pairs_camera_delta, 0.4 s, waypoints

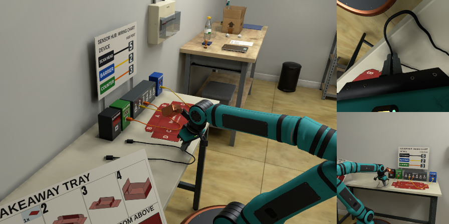R 68 156 1345, -29 69 66, -75 27 -60, 4. Base. Camera 767, 5 -89 -45

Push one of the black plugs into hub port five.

position x=+10 y=+4 z=+2 rotation rx=+0.3 ry=-0.6 rz=-0.7 grip=+30 | base forward=+0 left=+0 turn_left=+0.0
